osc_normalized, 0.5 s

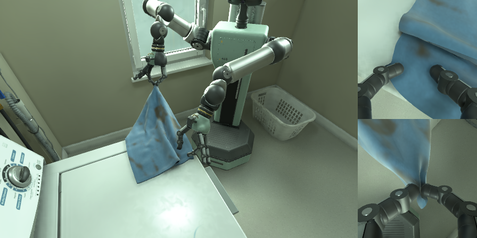R 575 -299 1015, 38 2 -93, 4 -100 -1, 1, tips 0 -7 142, 23 103 129, 0 12 143, -23 103 129. L 849 -47 935, 65 -26 -71, -37 -93 0, 32, tips 0 25 144, 23 -99 132, 0 -25 146, -23 -98 133. Camera 1307 128 1537, -68 -29 -67, -37 93 -3

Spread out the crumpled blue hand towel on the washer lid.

[-0.001, -0.002, 0.000, 0.000, 0.000, 0.000, 1.00, 0.000, 0.000, 0.000, 0.000, 0.000, 0.000, 0.000, 0.000, 0.000, 0.000, 0.000, 0.000, 0.000, -0.002, -0.004, 0.000, 0.000, 0.000, 1.00, 0.000, -0.159, -0.063, 0.000, -0.012, -0.009, 0.000, 0.152, -0.074, 0.000, -0.013, -0.016]
